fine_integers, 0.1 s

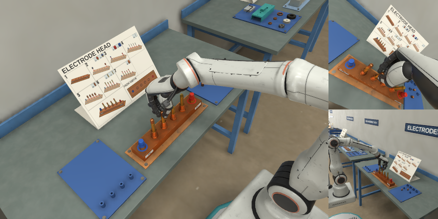R 559 71 120, -1 -2 -100, 99 13 -1, 2, tips 23 53 176, 34 76 178, 8 77 177, -14 61 80, -31 59 72. Base. Camera 46 449 826, 54 -41 -73, -66 -75 -7
55933,7131,12012,20669,23531,-333,171,2258,5347,17614,3447,7600,17766,779,7696,17745,-1407,6128,7964,-3147,5929,7229,0,0,0

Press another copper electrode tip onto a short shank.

55912,7139,12044,20670,23530,-336,0,2260,7251,16913,3160,6579,17376,810,6728,17289,-1437,6071,8025,-3077,5916,7254,11,-18,-3
